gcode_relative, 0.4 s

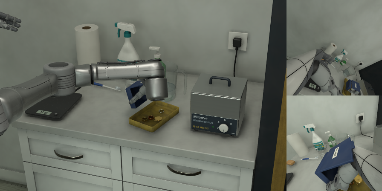R 788 -389 99, 23 72 -65, 95 -30 0, 78, tips 11 5 134, 25 98 135, 7 99 135, -11 94 132. L 629 30 412, 19 -91 -37, -91 -30 27, 104, tips 9 10 133, 25 -112 135, 7 -113 135, -11 -113 131. Camera -772 -967 979, 83 30 -47, 33 -95 -2

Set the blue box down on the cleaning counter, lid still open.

T1 G91 G1 X-34.1 Y-41.2 Z-0.1 A-16.1 B5.2 C-4.2 S62.6
